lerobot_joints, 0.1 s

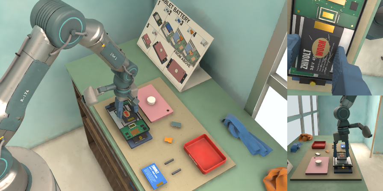R joints 5 47 105 4 36 -74, 538 -32 873, -12 5 -99, -90 41 13, 56. Torso joints 255. Base. Camera -26 -591 1885, 52 40 -75, 61 -80 -1
{"j1.pos": 4.8, "j2.pos": 46.6, "j3.pos": 104.8, "j4.pos": 4.1, "j5.pos": 35.7, "j6.pos": -74.1, "grip.pos": 63, "t1.pos": 255.0, "forward.pos": 0.0, "left.pos": 0.0, "turn_left.pos": 0.0}

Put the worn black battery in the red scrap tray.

{"j1.pos": 8.1, "j2.pos": 45.3, "j3.pos": 103.3, "j4.pos": 4.6, "j5.pos": 38.5, "j6.pos": -70.7, "grip.pos": 54, "t1.pos": 255.0, "forward.pos": -0.1, "left.pos": 0.1, "turn_left.pos": 0.0}
